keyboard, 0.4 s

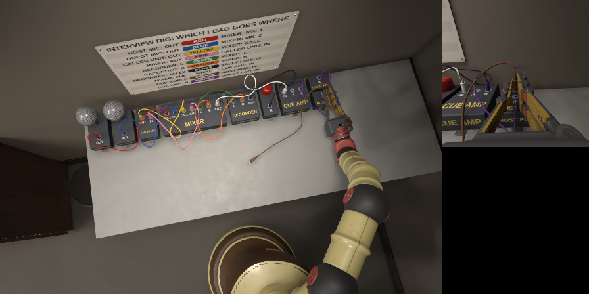R 432 1200 482, -18 6 98, 98 0 19, 10. Base. Camera 1294, -1 98 21, 100 1 0

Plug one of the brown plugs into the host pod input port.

> x10
